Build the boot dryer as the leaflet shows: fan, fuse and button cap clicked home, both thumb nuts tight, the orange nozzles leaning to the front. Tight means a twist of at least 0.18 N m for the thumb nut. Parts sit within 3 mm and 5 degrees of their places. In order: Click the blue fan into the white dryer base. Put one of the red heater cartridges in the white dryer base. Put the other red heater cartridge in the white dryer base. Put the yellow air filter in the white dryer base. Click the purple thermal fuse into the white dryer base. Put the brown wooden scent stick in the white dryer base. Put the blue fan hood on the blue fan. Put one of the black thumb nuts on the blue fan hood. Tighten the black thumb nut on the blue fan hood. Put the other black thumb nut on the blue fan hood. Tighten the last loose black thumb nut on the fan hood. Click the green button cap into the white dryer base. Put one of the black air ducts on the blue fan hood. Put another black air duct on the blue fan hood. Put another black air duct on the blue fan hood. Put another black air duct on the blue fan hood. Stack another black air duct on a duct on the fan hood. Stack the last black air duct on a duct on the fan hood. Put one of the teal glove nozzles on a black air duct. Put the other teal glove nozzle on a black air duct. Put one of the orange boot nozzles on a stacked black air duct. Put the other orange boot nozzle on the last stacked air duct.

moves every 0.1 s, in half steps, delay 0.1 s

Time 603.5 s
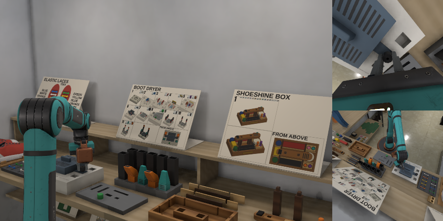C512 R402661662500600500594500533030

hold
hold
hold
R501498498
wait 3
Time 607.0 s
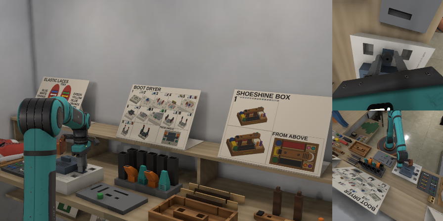C512 R402661662500600500498500400035

R501496498500368500500
R501498498500370500500
R501498498500374500500
R501498498500392500500
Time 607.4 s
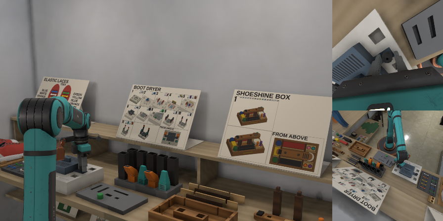C512 R402661661500600500571500430035

R501498498500416500500
R501496498500452500500
R501498498500478500500
R501498498
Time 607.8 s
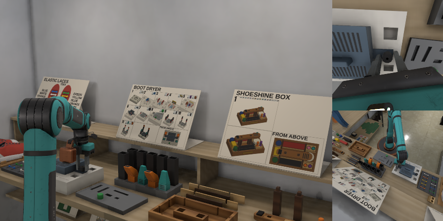C512 R402661662500600500596500471035

hold
hold
R501496498500502500497
hold
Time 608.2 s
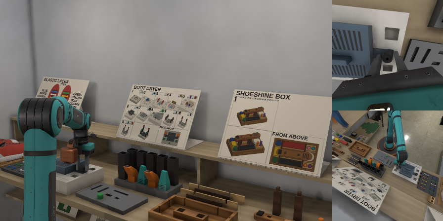C512 R402661662500600500596500471032

R501498498500500500497
hold
R501498498500500500497
hold
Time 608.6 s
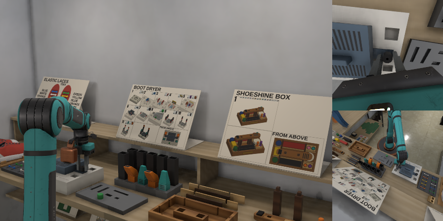C512 R402661662500600500596500471026

R501496498500500500497
hold
R501496498500500500497
R501496498500500500497
R501496498500500500497
hold
R501496498500500500497
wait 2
R502498496500520500500
R502498496500546500500
R502498496500580500500
